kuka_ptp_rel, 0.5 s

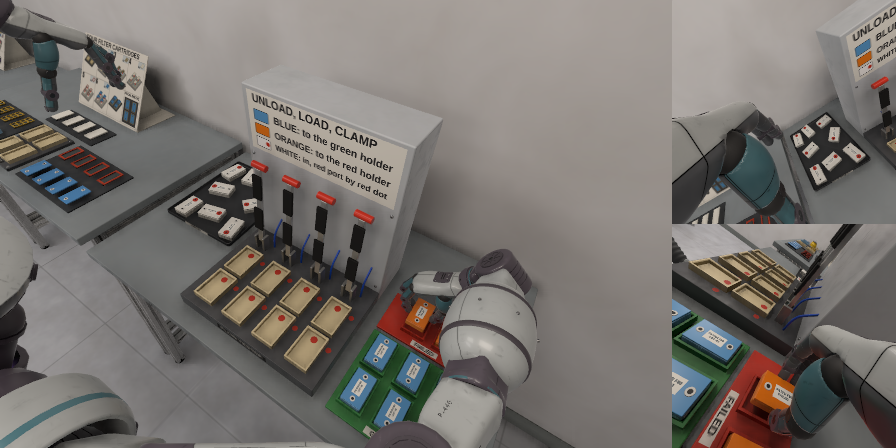R joints -28 118 55 68 143 -82 -92, 765 -522 21, 0 0 -100, 2 100 0, 45, tips 21 24 153, 30 89 155, 5 90 155. L joints 155 57 -57 112 95 -115 55, 556 271 441, 0 0 -100, -100 0 0, 119, tips 21 14 152, 30 -130 154, 6 -130 154. Torso joints 255. Base. Camera 224 -557 795, 62 35 -70, 54 -84 6

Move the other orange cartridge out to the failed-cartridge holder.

R: PTP_REL {A1 -1.53, A2 -0.16, A3 -0.20, A4 -0.01, A5 0.13, A6 1.22, A7 -1.18}
R: GRIP(46.9)
R: SET_thumb({thumb_x -2.0, thumb_y -19.3, thumb_z 3.1})
R: SET_index({index_x 0.3, index_y 13.5, index_z 2.4})
R: SET_middle({middle_x -0.2, middle_y 7.2, middle_z 1.4})
